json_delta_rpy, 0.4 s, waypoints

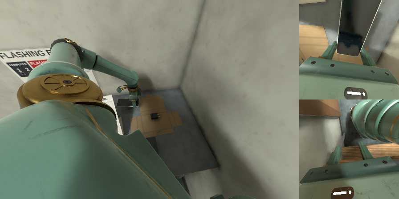R 251 -112 861, 0 1 -100, -94 34 0, 56. L 307 512 863, 0 0 -100, 60 80 0, 72. Base. Head 53 48. Camera 91 62 1439, 40 53 -75, 80 -60 0

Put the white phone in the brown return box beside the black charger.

{"right": {"position": {"x": 0.5, "y": 0.2, "z": -0.1}}, "left": {"position": {"x": 62.6, "y": -153.2, "z": 0.4}, "rotation": {"roll": -0.3, "pitch": 0.2, "yaw": 7.5}, "grip": 0.56}, "base": {"forward": 0.1, "left": 0.0, "turn_left": 0.0}}
